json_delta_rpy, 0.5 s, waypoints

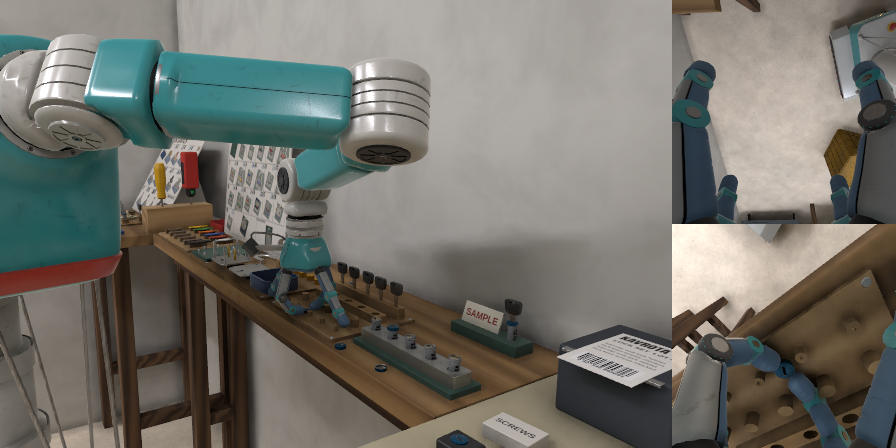R 375 -279 -1, 0 -1 -100, 99 -16 0, 15, tips 0 -14 111, 96 0 108, 0 15 111, -92 0 112. L 269 502 236, 0 0 -100, 42 -91 0, 126, tips 0 73 123, 73 0 123, 0 -73 123, -73 0 123. Base. Camera -240 -864 294, 75 64 -18, 65 -76 0

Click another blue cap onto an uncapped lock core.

{"right": {"position": {"x": 0.0, "y": 0.0, "z": -0.6}, "grip": 0.00, "thumb": {"thumb_x": 0.0, "thumb_y": 4.3, "thumb_z": -2.5}, "index": {"index_x": -6.3, "index_y": 0.0, "index_z": 5.2}, "middle": {"middle_x": 0.0, "middle_y": -6.2, "middle_z": -3.6}, "ring": {"ring_x": 3.4, "ring_y": 0.0, "ring_z": 3.4}}, "left": {"position": {"x": 0.1, "y": -0.1, "z": 0.0}, "thumb": {"thumb_x": 0.0, "thumb_y": 0.1, "thumb_z": -0.1}, "index": {"index_x": -0.4, "index_y": 0.0, "index_z": -0.6}}}
